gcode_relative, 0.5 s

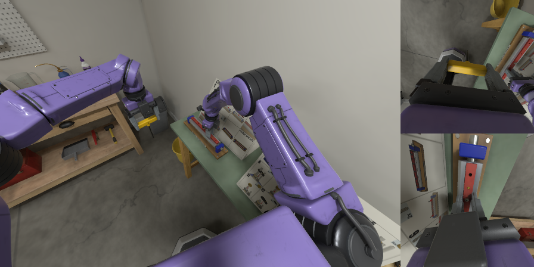R 585 -256 86, 0 0 -100, -55 83 1, 22. L 583 39 286, 0 1 -100, 36 -93 0, 83. Base. Camera 123 -27 689, 61 -22 -76, -35 -94 0

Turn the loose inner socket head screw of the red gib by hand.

T1 G91 G1 X-3.0 Y0.4 Z24.2 A-0.1 B-0.2 C5.2 S22.4
T2 G91 G1 X0.0 Y0.0 Z0.0 A0.0 B0.0 C0.0 S73.4
